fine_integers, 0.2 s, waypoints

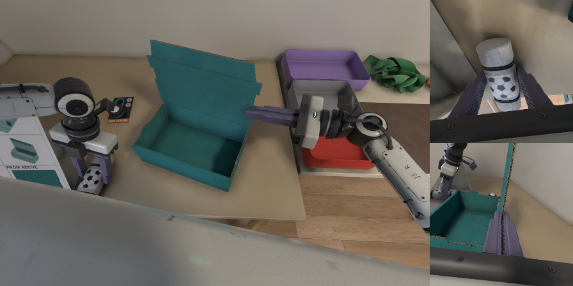R 491 -6 154, 16 97 -17, 99 -15 2, 2. L 278 392 27, -28 20 -94, -1 -98 -21, 58. Base. Head 12 58. Camera 137 14 544, 52 11 -85, 21 -98 0
49112,-650,15429,-14498,-12619,-12443,225,27836,39231,2725,-29016,-346,4158,5838,0,0,0,2078,10120

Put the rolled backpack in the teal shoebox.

49112,-654,15407,-14534,-12574,-12364,13,28908,37810,7771,-29025,-410,4137,5269,68,-10,-3,2153,10094
